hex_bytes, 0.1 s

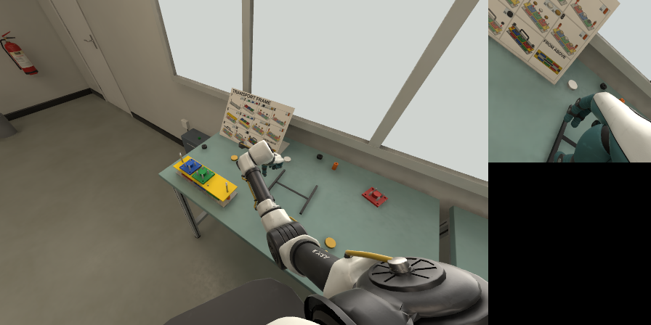R 111 633 578, 0 100 0, 59 0 80, 45, tips 14 17 124, 23 77 125, 6 76 125, -10 40 66, -21 39 60. Base. Head -22 45. Camera 1558, 0 71 70, 100 0 0

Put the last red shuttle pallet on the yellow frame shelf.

80080080080080080088D8008008008008008008008008008008008008008008007D279180F800800
